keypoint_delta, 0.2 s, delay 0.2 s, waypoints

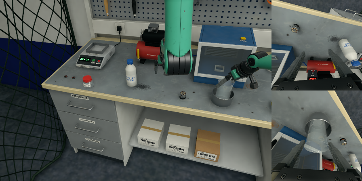R 421 669 864, -19 84 50, -93 0 -36, 80. L 116 619 924, 1 86 51, -100 0 2, 80. Base. Camera 786, -4 62 78, 100 6 0

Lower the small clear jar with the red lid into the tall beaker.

R503452476501500500501500500 L462488523479492493477493526 B500500500
